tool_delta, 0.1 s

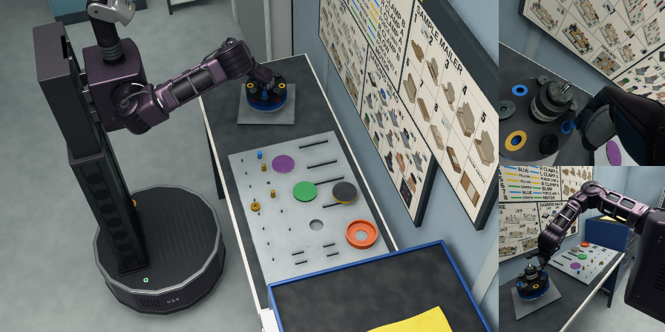R -44 1433 1473, 0 100 0, 100 0 -8, 0, tips 18 37 67, 15 39 104, 5 36 62, -9 34 56, -19 33 50. Base. Camera 1577, -5 78 62, 100 7 0

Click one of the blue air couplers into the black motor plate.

R500500500500500500500t499499509i498510503m500500500r500500500l500500500 B500500500
